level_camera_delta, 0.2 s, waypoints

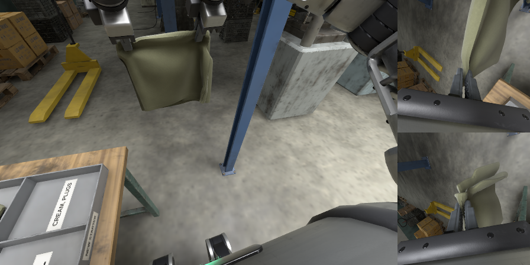R -2 137 496, -22 80 57, 28 61 -74, 7. L -185 136 424, -22 80 56, 28 60 -75, 6. Base. Head -17 49. Camera 467, 0 75 66, 100 0 0

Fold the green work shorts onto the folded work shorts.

R500499500500500500500 L500500500500500500501 B500500500
